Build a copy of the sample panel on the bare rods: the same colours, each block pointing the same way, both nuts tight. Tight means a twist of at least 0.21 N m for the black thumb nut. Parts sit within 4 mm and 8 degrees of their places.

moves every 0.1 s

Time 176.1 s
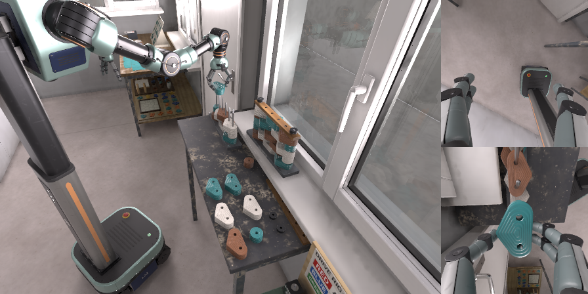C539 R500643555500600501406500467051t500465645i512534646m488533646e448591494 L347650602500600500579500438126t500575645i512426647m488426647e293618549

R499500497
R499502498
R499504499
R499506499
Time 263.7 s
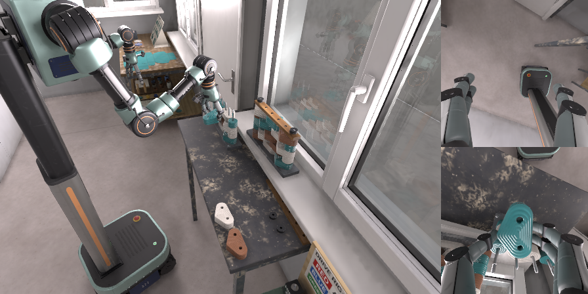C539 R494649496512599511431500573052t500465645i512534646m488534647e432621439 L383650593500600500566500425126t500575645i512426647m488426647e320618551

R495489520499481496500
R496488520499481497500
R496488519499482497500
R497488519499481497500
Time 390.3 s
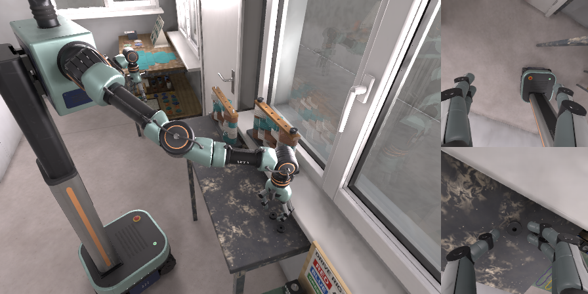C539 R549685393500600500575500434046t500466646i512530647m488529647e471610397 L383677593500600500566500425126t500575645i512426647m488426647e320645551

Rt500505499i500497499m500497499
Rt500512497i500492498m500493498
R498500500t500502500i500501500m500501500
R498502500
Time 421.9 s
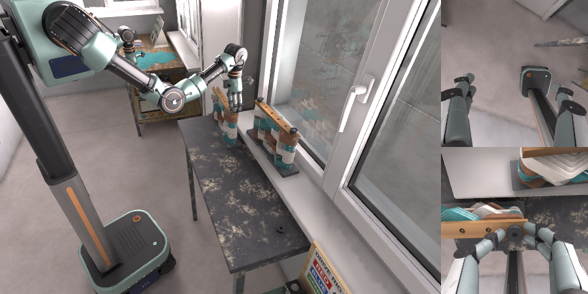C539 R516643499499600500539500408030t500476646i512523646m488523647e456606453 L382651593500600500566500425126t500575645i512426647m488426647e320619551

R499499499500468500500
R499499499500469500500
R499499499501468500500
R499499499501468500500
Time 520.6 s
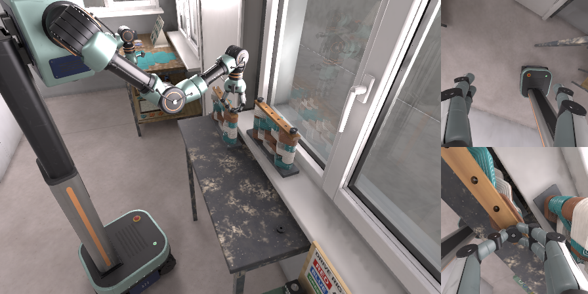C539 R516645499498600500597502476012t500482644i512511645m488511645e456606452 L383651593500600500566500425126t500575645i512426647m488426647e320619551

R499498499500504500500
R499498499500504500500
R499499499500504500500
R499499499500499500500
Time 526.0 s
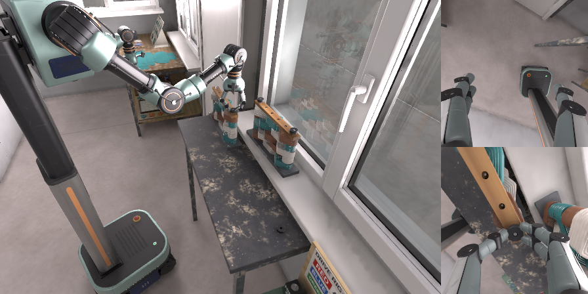C539 R515644499499600500600501491018t500482645i512517646m488517646e455607452 L382651593500600500566500425126t500575645i512426647m488426647e320619551

R500498499501504500500
R499498499501503499500
R499498499500503499500
R500498499500504500500
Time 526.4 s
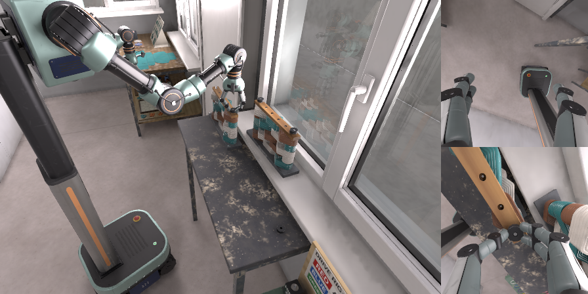C539 R515644499500600500599500486018t500482645i512516646m488517646e455607452 L383651593500600500566500425126t500575645i512426647m488426647e320619551

R500498499500504500500
R500499499500504500500
R500499499500504500500
R500498499500504500500
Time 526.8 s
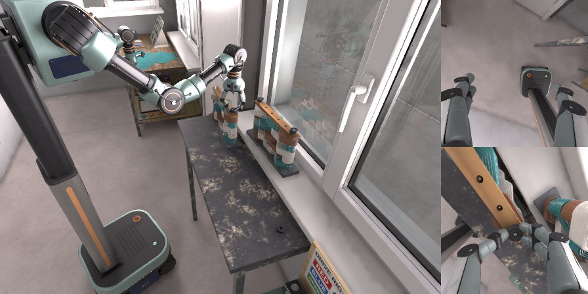C539 R516644499500600500598500481018t500482645i512516646m488517646e455607452 L382651593500600500566500425126t500575645i512426647m488426647e320619551

R500498499500503500500
R500499499500502500500
R500499499500502500500
hold
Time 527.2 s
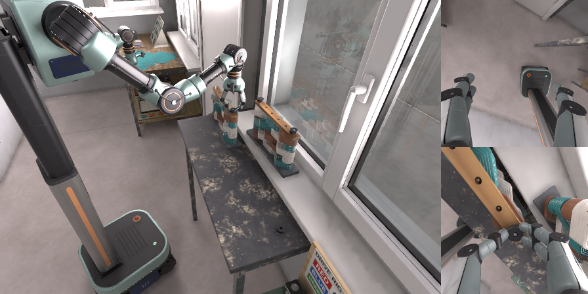C539 R516644499500600500598500478018t500482645i512516646m488517646e455607452 L382651593500600500566500425126t500575645i512426647m488426647e320619551

R500498499500502500500
hold
hold
R500499498500502500500
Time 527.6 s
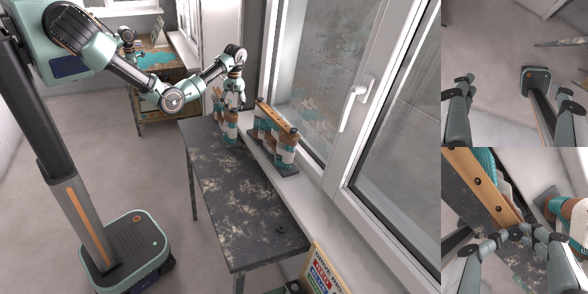C539 R516644500499600500597500477018t500482645i512516646m488517646e455607453 L382651593500600500566500425126t500575645i512426647m488426647e320619551

hold
R500499498500502500500
hold
R499499498500502500500
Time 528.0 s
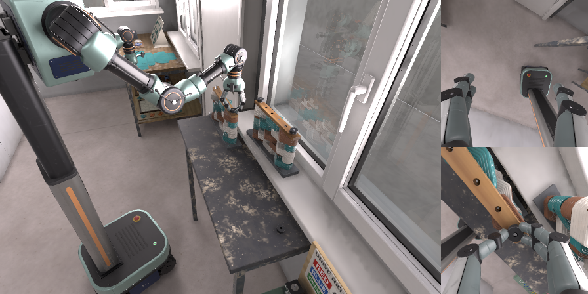C539 R516644500499600500597501475018t500482645i512516646m488517646e455607452 L382651594500600500566500425126t500575645i512426647m488426647e320619551

hold
R500499498500502500500
hold
R500499498501502499500
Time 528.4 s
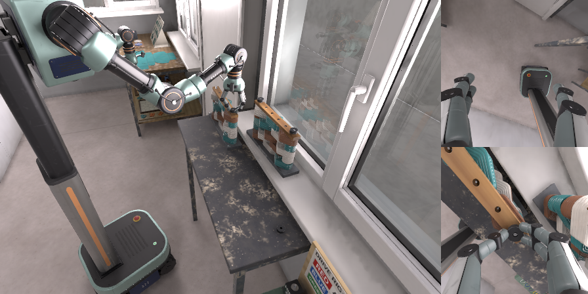C539 R516644500499600500597500474017t500482645i512516646m488517646e455607452 L382651593500600500566500425126t500575645i512426647m488426647e320619551

hold
R500499498500502500500
hold
R500499498500502500500
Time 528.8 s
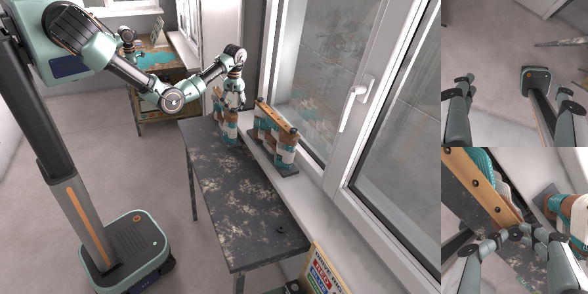C539 R516644500500600500596500472017t500482645i512516646m488517646e455607452 L382651594500600500566500425126t500575645i512426647m488426647e320619551

R500499498500503500500
hold
R500499498500502500500
R500499498500502500500
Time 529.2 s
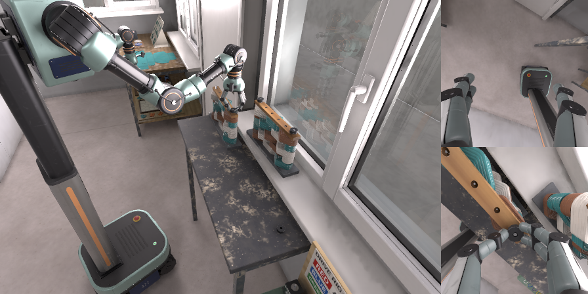C539 R516644500500600500595500470017t500482645i512515646m488517646e455607452 L382651594500600500566500425126t500575645i512426647m488426647e320619551

R500499498500503500500
R500499498500504500500
R500499498500504500500
R500499498500504500500
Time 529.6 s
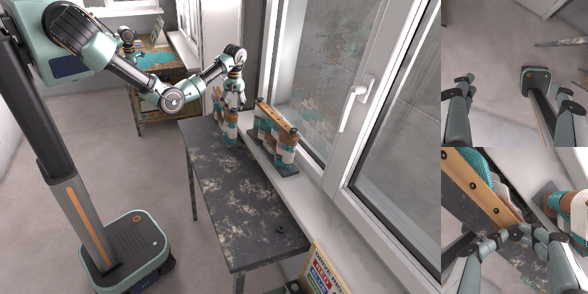C539 R516644500500600500594500466017t500482645i512515646m488517646e455607452 L382651594500600500566500425126t500575645i512426647m488426647e320619551

R500499498500504500500
R499499498500505500500
R499499498500505500500
R499499498500504500500
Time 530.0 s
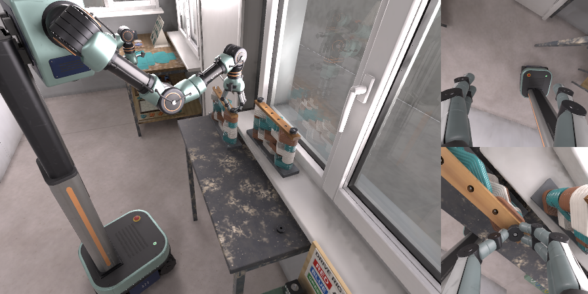C539 R516644500500600500592500461017t500482645i512515646m488518646e455607452 L383651594500600500566500425126t500575645i512426647m488426647e320619551

R499499498500504500500
R499499498500505500500
R499499498500505500500
R499499498500504500500
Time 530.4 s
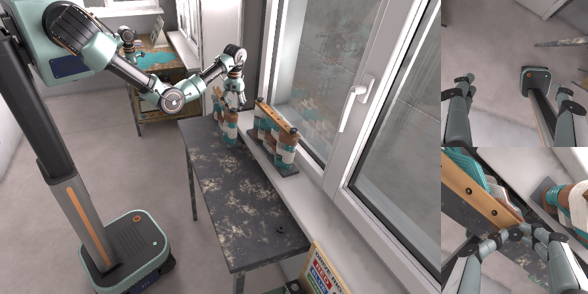C539 R516644500500600500590500456017t500482645i512515646m488518646e455607452 L382651594500600500566500425126t500575645i512426647m488426647e320619551

R500499498500504500500
R500498498500504500500
R499498498500504500500
hold
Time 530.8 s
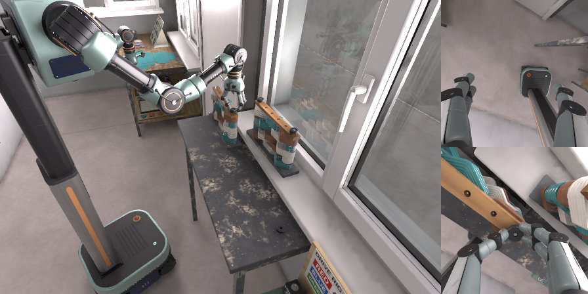C539 R516644500500600500588500452017t500482645i512515646m488518646e455607452 L382651594500600500566500425126t500575645i512426647m488426647e320619551

R499499499500499500500t500525488i500484493m500479491
hold
hold
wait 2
R500499498500502500500
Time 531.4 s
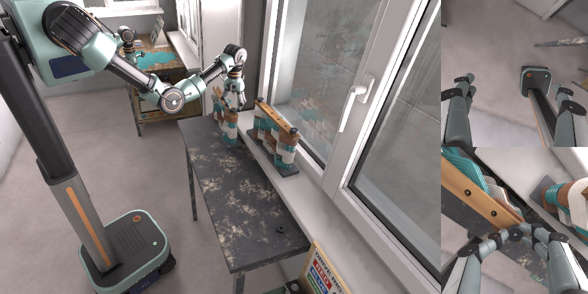C539 R516644500500600500589500454017t500482645i512516646m488518646e455607453 L382651593500600500566500425126t500575645i512426647m488426647e320619551

R500499498500503500500
R500499498500503500500
R500499498500503500500
R500499498500504500500
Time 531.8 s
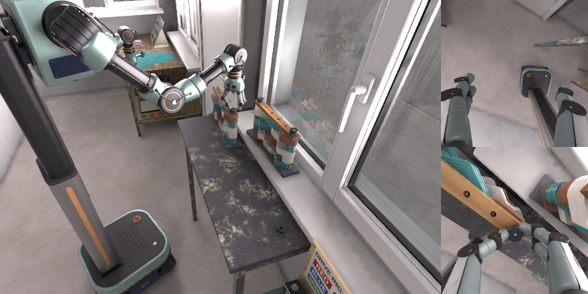C539 R516644500499600500587500451017t500482645i512515645m488518646e455606453 L382651594500600500566500425126t500575645i512426647m488426647e320619551

R500499498500504500500
hold
R500499498500502500500
hold
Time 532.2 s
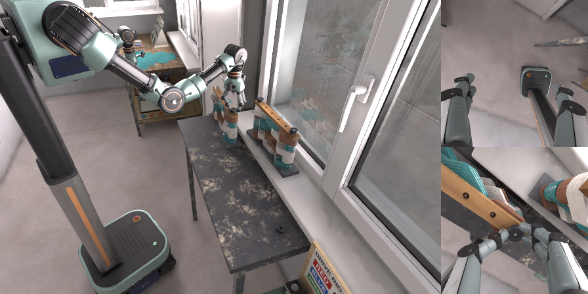C539 R516644500499600499586500449017t500482645i512515645m488518646e455606453 L382651594500600500566500425126t500575645i512426647m488426647e320619551

R500499498501502499500
hold
R500499498500502500500
hold
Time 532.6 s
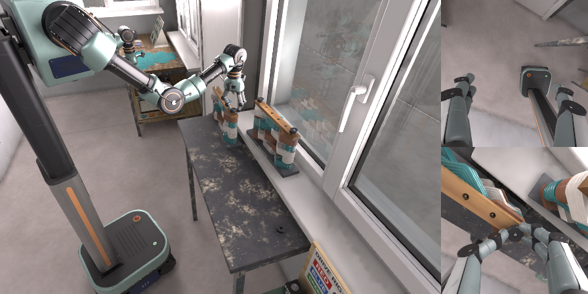C539 R516644500500600500585500447017t500482645i512515645m488518646e455607452 L382651593500600500566500425126t500575645i512426647m488426647e320619551

R500499498500502500500
hold
R499499498500502500500
R499499498500502500500
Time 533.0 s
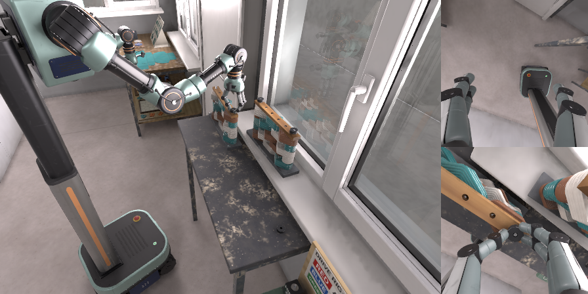C539 R516644500500600500585500447017t500482645i512515645m488518646e455607452 L382651594500600500566500425126t500575645i512426647m488426647e320619551

R499499498500502500500
R499499498500502500500
R499499498500502500500
R499499498500502500500
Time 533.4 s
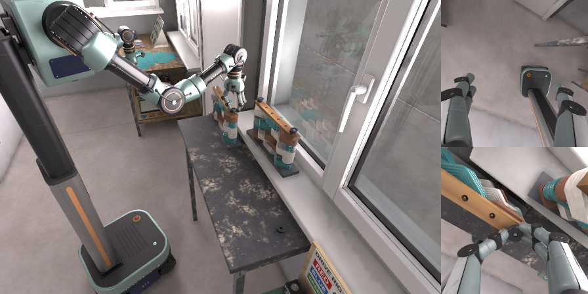C539 R516644500500600500584500445017t500482645i512515645m488518646e455607452 L382651594500600500566500425126t500575645i512426647m488426647e320619551

R499499498500502500500
R499499498500502500500
R499499498500502500500
R499499498500502500500
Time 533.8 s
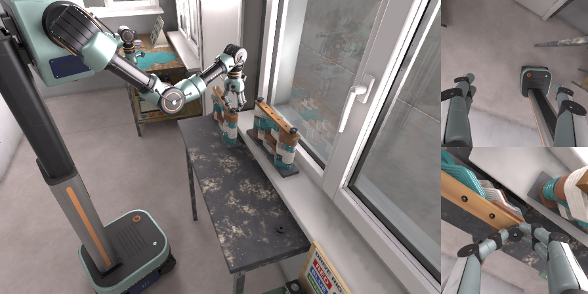C539 R516644500500600500583500444017t500482645i512515645m488518646e455607452 L382651594500600500566500425126t500575645i512426647m488426647e320619551

hold
R499499498500502500500
hold
R499499498500502500500
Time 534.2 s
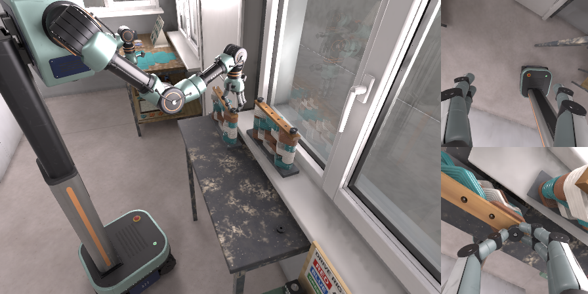C539 R516644500500600500582500443017t500482645i512515645m488518646e455607452 L382651594500600500566500425126t500575645i512426647m488426647e320619551

R499499498500502500500
R499499499500503500500
R499499499500504500500
R499499499500504500500
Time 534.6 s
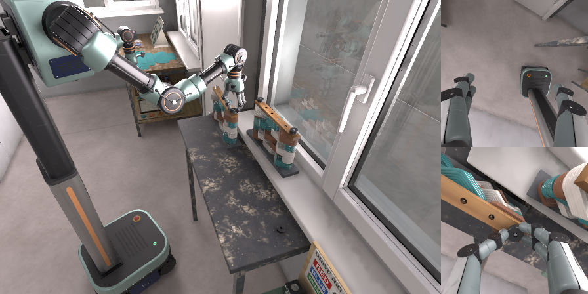C539 R516644500500600500580500440017t500482645i512515645m488518646e455607453 L382651593500600500566500425126t500575645i512426647m488426647e320619551

R499499499500504500500
hold
R499499498501503500500
R499499498501504500500
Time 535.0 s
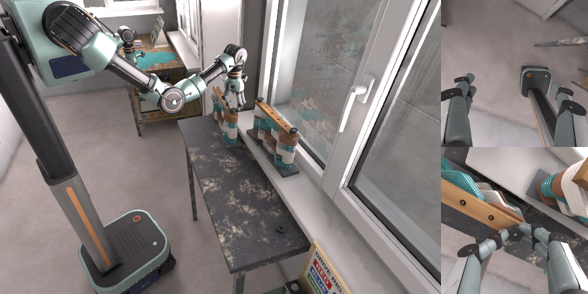C539 R516644500500600500578500438017t500482645i512515645m488518646e455607453 L382651593500600500566500425126t500575645i512426647m488426647e320619551

R500499498500504500500
R500499498500503500500
hold
R499499498500502500500
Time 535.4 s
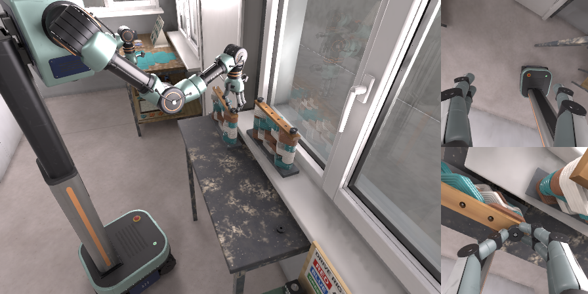C539 R516644500499600500576500435017t500482645i512515645m488518646e455607452 L382651594500600500566500425126t500575645i512426647m488426647e320619551

hold
R500499499500500500500
hold
hold
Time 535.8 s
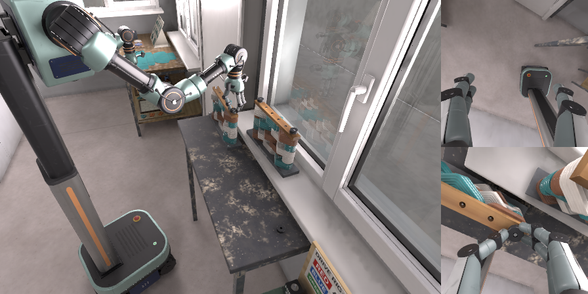C539 R516644500499600500576500435017t500482645i512515645m488518646e455606453 L382651593500600500566500425126t500575645i512426647m488426647e320619551

hold
hold
R499499498500502500500
R499499498500504500500
R499499498500505500500i500485494m500478490
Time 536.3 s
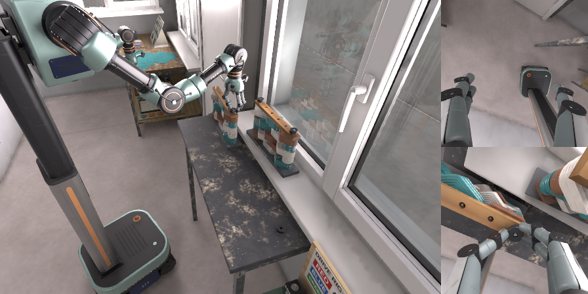C539 R516644500499600500575500434017t500482645i512515645m488518646e455606453 L382651593500600500566500425126t500575645i512426647m488426647e320619551

R499499498500505500500
R499499498501505500500
R499499498500505500500
R499499499500503500500
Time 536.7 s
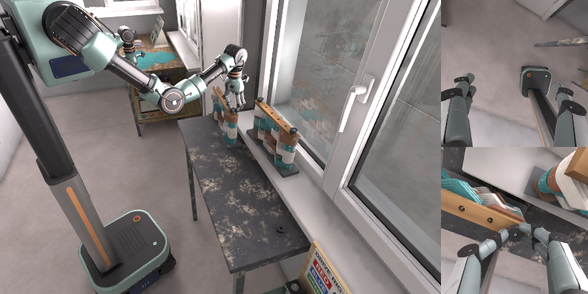C539 R516644500499600500571501429017t500482645i512515645m488517646e455607452 L383651593500600500566500425126t500575645i512426647m488426647e320619551

hold
hold
R500499499500503500500
R500499499500504500500
R499499499500505500500
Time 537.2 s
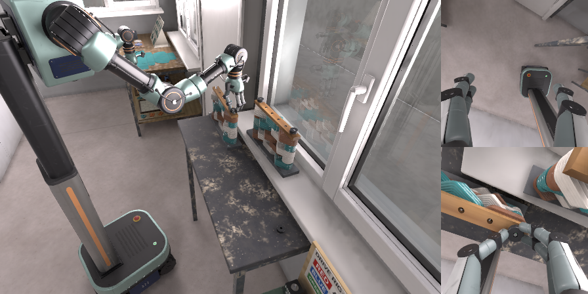C539 R516644500499600500569501428017t500482645i512515645m488518646e456606453 L382651593500600500566500425126t500575645i512426647m488426647e320619551

R499499499500505500500
R499499499500506500500
R499499499500505500500
R499499499500505500500
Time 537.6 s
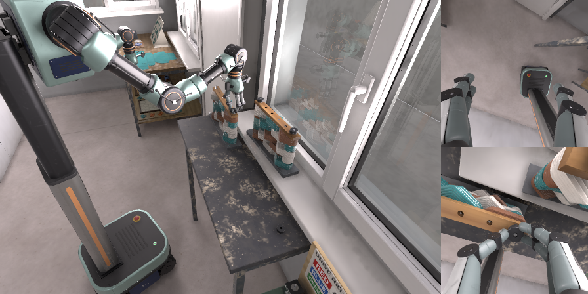C539 R516644500499600500564500423017t500482645i512515645m488518646e455606453 L383651593500600500566500425126t500575645i512426647m488426647e320619551

R499499499500505500500
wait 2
Rt500519492i500489496m500483493
Rt500507498i500496499m500494498
Rt500499500i500501500m500501500
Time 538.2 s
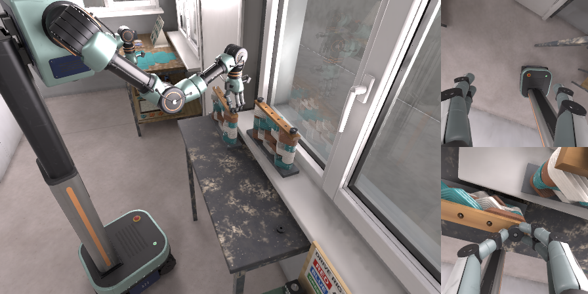C539 R516644500499600500562500421018t500482645i512516646m488518646e456606453 L383651593500600500566500425126t500575645i512426647m488426647e320619551

Rt500498500i500502500m500502500
Rt500497500i500503500m500502500
Rt500496500i500504500m500503500
Rt500491500i500511500m500508500
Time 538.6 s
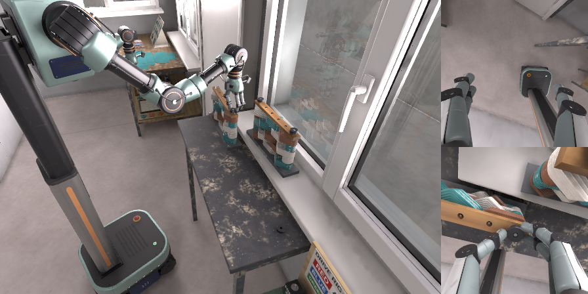C539 R516644500499600500561500421025t500478645i512519646m488522646e456606453 L383651593500600500566500425126t500575645i512426647m488426647e320619551

Ri500511500
R500499499i500508501
Ri500503501
hold
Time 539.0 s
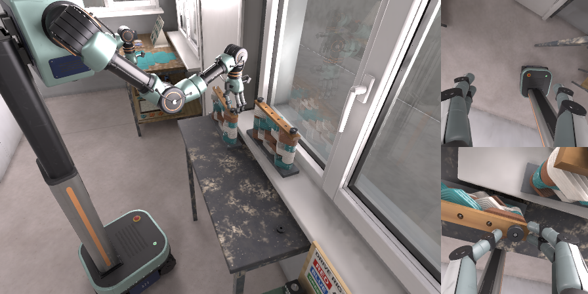C539 R516644500499600500561500421041t500470645i512529647m488529647e456606453 L382651593500600500566500425126t500575645i512426647m488426647e320619551

hold
R499495499501500498500
R499492499501500497500
R500489499501500496500
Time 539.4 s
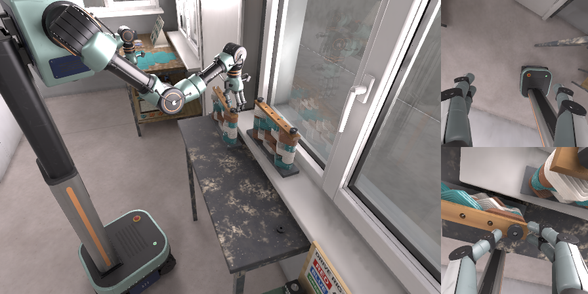C539 R516642500502600501561500421042t500470645i512529647m488529647e455607452 L383651593500600500566500425126t500575645i512426647m488426647e320619551

R500488498501500496500
R502491493501500497500
R504496487501499498500
R506498480501498499500
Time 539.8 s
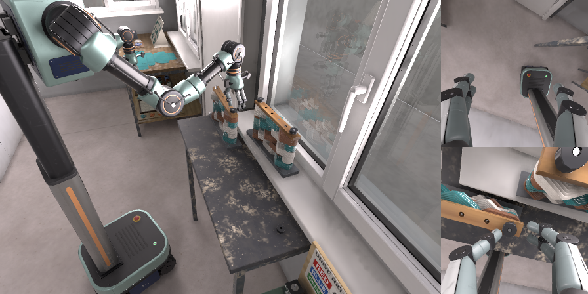C539 R518639497506600502562498421042t500470645i512529647m488529647e455608450 L382651594500600500566500425126t500575645i512426647m488426647e320619551

R507499473500497499500
R509499465500497499500
R511499458500497499500
R512498452500497500500
